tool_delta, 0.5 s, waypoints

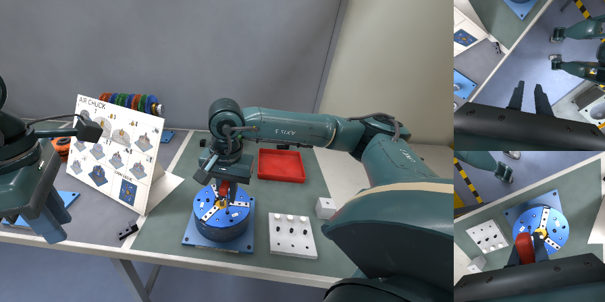R 1 374 354, 2 100 4, -96 1 29, 17. L -247 262 188, 0 100 0, 37 0 -93, 22. Base. Head -37 34. Camera 522, 0 57 82, 100 0 0

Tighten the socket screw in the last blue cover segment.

R498503501504500635483 L500500500 B500500500
